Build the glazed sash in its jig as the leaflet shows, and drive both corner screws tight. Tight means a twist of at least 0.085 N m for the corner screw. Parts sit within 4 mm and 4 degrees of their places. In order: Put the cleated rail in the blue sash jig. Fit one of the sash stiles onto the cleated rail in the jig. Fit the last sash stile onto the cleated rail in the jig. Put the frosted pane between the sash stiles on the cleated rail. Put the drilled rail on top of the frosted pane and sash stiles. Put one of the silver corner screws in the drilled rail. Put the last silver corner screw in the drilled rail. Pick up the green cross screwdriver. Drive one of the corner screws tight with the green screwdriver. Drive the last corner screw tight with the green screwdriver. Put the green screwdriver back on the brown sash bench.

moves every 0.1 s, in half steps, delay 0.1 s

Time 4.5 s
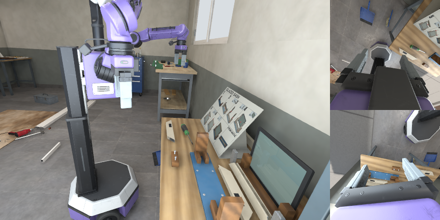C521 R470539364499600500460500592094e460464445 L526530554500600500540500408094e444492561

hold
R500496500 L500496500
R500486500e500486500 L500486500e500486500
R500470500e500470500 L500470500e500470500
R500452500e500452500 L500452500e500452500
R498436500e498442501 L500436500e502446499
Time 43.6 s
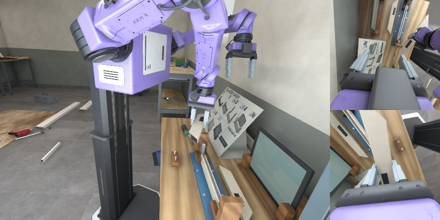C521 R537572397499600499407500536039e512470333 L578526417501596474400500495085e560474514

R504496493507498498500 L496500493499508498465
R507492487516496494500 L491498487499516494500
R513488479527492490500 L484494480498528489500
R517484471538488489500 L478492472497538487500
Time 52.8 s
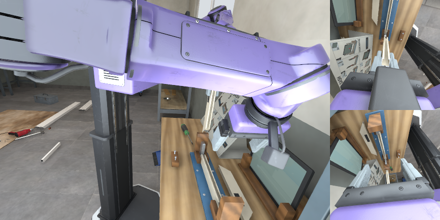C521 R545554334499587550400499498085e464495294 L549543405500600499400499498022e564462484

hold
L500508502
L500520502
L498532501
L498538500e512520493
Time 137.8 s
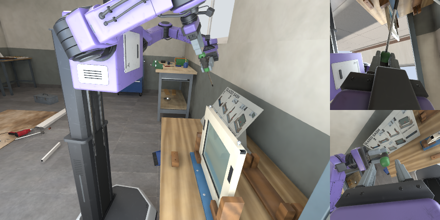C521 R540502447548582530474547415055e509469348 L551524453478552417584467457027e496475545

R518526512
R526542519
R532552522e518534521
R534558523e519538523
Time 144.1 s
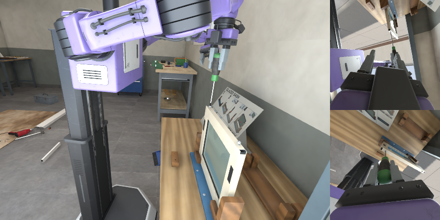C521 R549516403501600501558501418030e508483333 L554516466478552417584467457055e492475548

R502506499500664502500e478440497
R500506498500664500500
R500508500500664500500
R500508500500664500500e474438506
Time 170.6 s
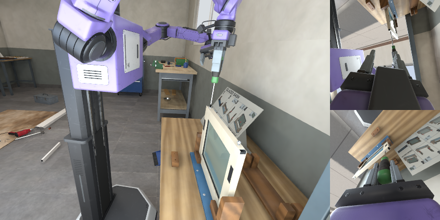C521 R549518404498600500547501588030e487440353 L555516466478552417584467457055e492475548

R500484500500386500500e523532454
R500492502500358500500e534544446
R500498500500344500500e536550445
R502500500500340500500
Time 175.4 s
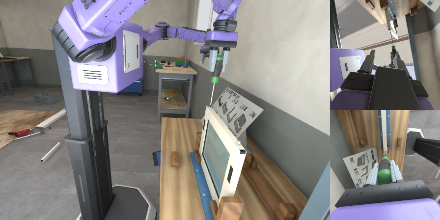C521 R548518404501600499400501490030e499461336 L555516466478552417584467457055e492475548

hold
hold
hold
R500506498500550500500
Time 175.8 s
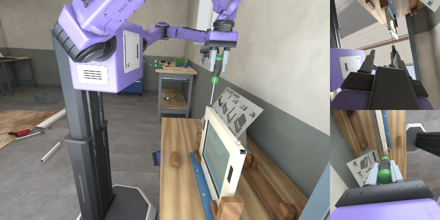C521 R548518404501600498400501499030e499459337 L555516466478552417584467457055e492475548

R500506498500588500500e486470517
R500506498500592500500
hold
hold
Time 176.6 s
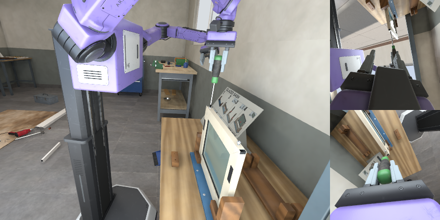C521 R548518404500600498408501539030e496455339 L555516466478552417584467457055e492475548

R500500500500472500500
R502488500500456500500
R502476500500444500500
R502474500500424500500e512522486
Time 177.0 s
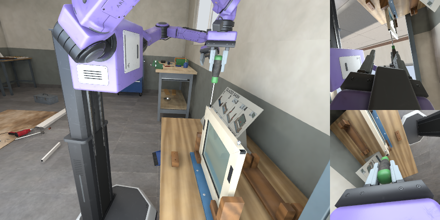C521 R548518404501600498404501527030e497455338 L555516466478552417584467457055e492475548

R500480500500402500500e518534484
R500490500500384500500e523546481
R500496498500374500500e523550481
R500498498500370500500
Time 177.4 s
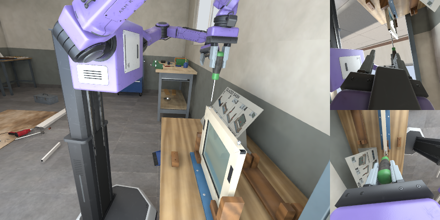C521 R548515404501600499402501479030e499459336 L555516466478552417584467457055e492475548

R501498494500374500500
R498494481500400500500e512540476
R499488461500430500500
R502482431500450500500
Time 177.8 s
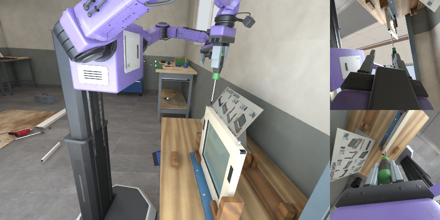C521 R549514402502600500432501427030e502466334 L555516466478552417584467457055e492476548

R505482402500456500500
R503486379500454500500e463532425
R500492364500452500500e452538416
R500496358500450500500e448544417
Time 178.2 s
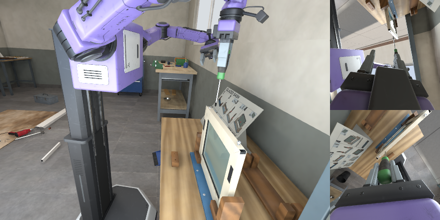C521 R549512389502600500451501413030e498470325 L555516466478552417584467457055e492475548

R501498354498450501500e447544423
R502500354498450501500
R502502354498450501500
R500504356500450500500
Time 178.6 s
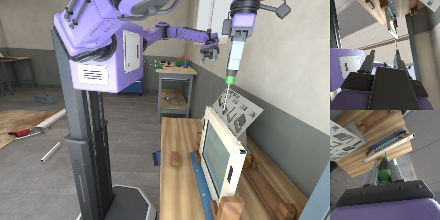C521 R550512367502600500475501403030e491476313 L555516466478552417584467457055e492475548

R497508359500452500500
R498510374500456500500
R502512391498462500500
R503512418498470500500
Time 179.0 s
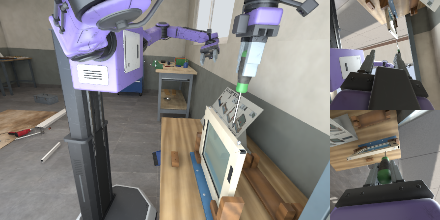C521 R550513347502600501499501400030e482482305 L555516465478552417584467457055e492475548

R504510441498478500500
R502508466e492518492
hold
hold
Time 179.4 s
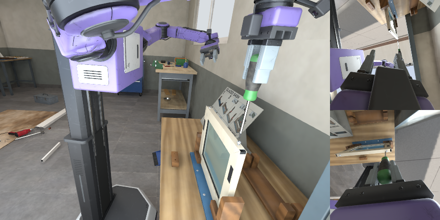C521 R551514338502600501511500401030e479485302 L555516466478552417584467457055e492475548

R499500498
hold
hold
R498506500
R499512498
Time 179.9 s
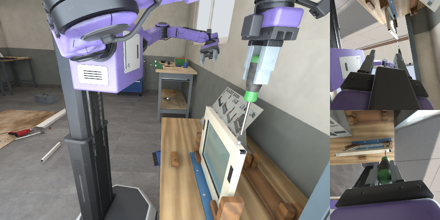C521 R551515338502600501511500401030e479486302 L555516466478552417584467457055e492475548

R499518498
R499520498500506500500
R499516498500546500500
R499512498500590500500
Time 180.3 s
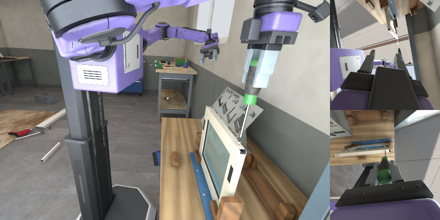C521 R550516337502600501510500401030e478487301 L555516466478552417584467457055e492475548

R500514498501630502500
R500512498501652502500e490478500
R502512499501660502500e492480500
R502512499501664502500
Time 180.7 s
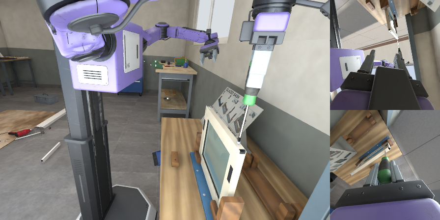C521 R550517337502600500451501413030e477484301 L554516466478552417584467457055e492475548

R503510497501664502500
R503510497502664500500
R503510497502664500500e493474504
R502510499500664500500e493476504
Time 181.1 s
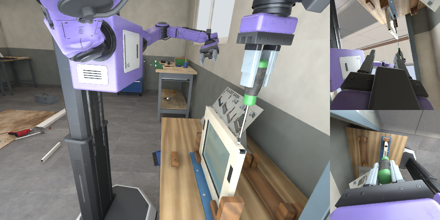C521 R550517338502600499403501477030e476480302 L554516466478552417584466457055e492475548

R502510499500664502500
R502508500500666502500
R502508499502666500500e496468509
R502510499502666500500e494470509
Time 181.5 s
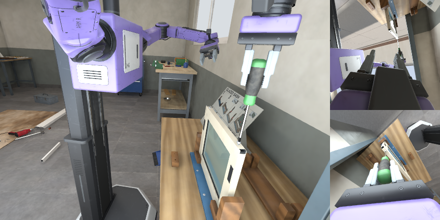C521 R550517338500600498417501556030e475475303 L554516466478552417584467457055e492475548

R500510498502664500500e494472509
R500508498502664500500e493466513
R500508498500664500500e492464515
R502508499500666500500e494460517
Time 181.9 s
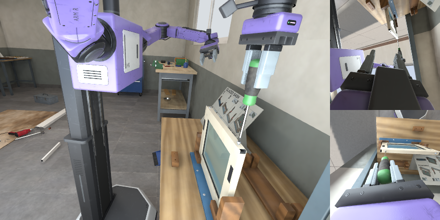C521 R550517338499600499486501599030e474471304 L554516466478552417584467457055e492475548

R502508499500666500500e494462517
R500508498500666500500e491460518
R501508496500664500500e491458520
R499508496500664500500e490456522
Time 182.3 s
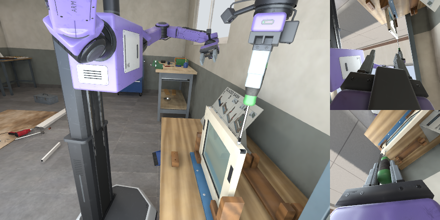C521 R551517339499600500564501577030e473465307 L555516466478552417584467457055e492475548

R501510496500664500500e489454526
R501510496500656500500e491456529
R501508496e493470521
R501504496500550500500e498486510
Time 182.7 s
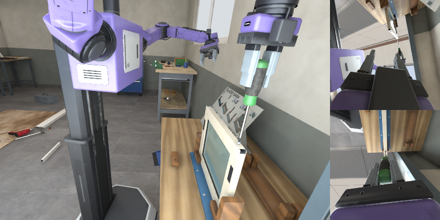C521 R551517338499600501600501507030e472458311 L554516466478552417584467457055e492475548

R501494496500498500500
R501484496500462500500
R500484498500422500500e505518487
R500484502500386500500e509530482
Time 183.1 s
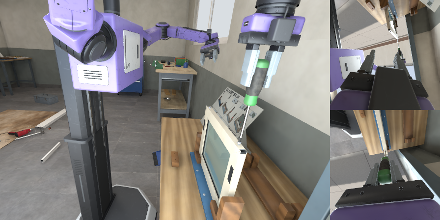C521 R551516337499600502600501503030e471456312 L555516465478552417584467457055e492475548

R500492502498358500500e512542476
R500496500498344500500e510546476
R500500498500338500500
R500500498500336500500
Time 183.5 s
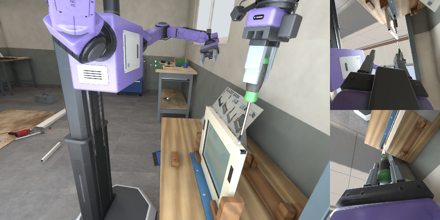C521 R551515338499600500575501566030e472461309 L555516466478552417584467457055e492475548

R500500500500336500500e509542480
R498500500500336500500
R498500501500338500500
R498500500500338500500e508542483
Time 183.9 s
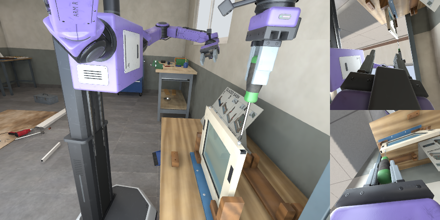C521 R550515338499600499501501600030e474467306 L555516466478552417584467457055e492475548

R500500500500338500500
R500500500500336500500
R500500500500336500500
R498500500500336500500e507538489
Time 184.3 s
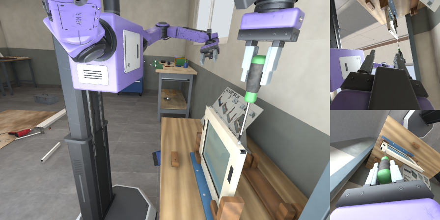C521 R550515338500600499427500568030e475473304 L555516465478552417584467457055e492475548

R498500500500336500500
R498500500500336500500
R500500500500336498500
R500498500500336498500e509532496
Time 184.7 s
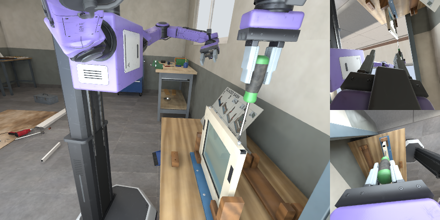C521 R550515338500600499400500491030e476478302 L555516466478552417584467457055e492475548

R500498500500336498500
R498498500500336500500
R500500500500336500500e513534499
R500500500500344500500
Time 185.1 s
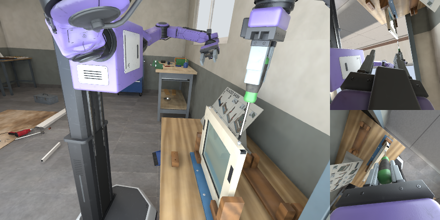C521 R550515337501600500440501420030e477482302 L555516466478552417584467457055e492475548

R500500500500382500500
hold
hold
R498500500500488500500
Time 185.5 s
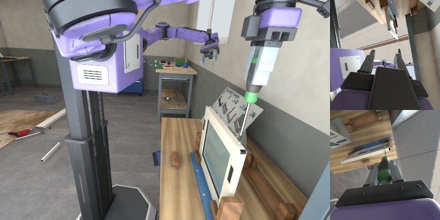C521 R550515337501600501495501400030e479486302 L555516465478552417584467457055e492475548

hold
R500500500
hold
R500500500500498500500
R502504500500484500500
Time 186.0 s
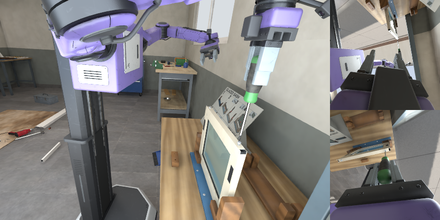C521 R550515337501600501498501400030e479487302 L555516465478552417584467457055e492475548

R502510500500472500500
R502518500500472500500
R500520500500488500500
R500516500500538500500
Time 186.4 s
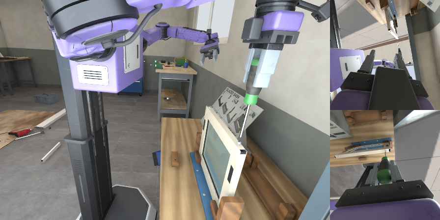C521 R551516337501600501509501400030e479487302 L555516466478552417584467457055e492475548

R498512500500588500500e491496496
R499512498500630500500e492486498
R500510498500652500500e488482497
R500510498500660502500e490476500
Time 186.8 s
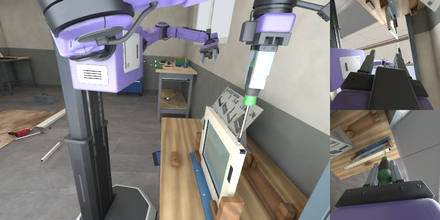C521 R550517337502600500470501405030e478487301 L554516466478552417584466457055e492475548

R500508500500664502500e491472502
R500508500500664502500e491472502
R500508498501666502500e491474502
R502508499502666500500
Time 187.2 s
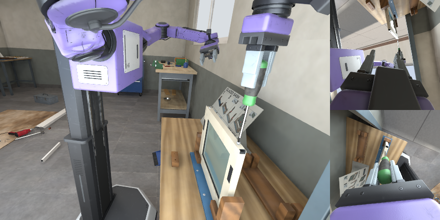C521 R550517338502600499410501457030e477483301 L555516466478552417584467457055e492475548

R502508499502666500500
R502510499502664500500
R500510498502664500500e494470507
R500510498502664500500e494472507
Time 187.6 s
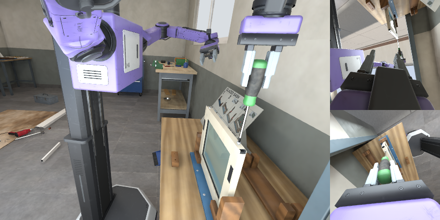C521 R550517338501600498407501538030e475478302 L554516466478552417584467457055e492475548

R500510498502666500500e494474507
R500510498502666500500e496470509
R500510498502666500500e495468511
R502510499500666500500e495466513
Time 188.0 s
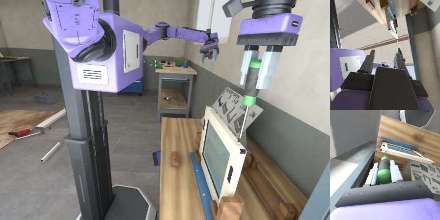C521 R550517338500600499465501594030e474474303 L554516466478552417584467457055e492475548

R502510499500666502500e494464515
R502510499500666500500e494464515
R503510497502666500500e492462517
R501510496502666500500e490462516
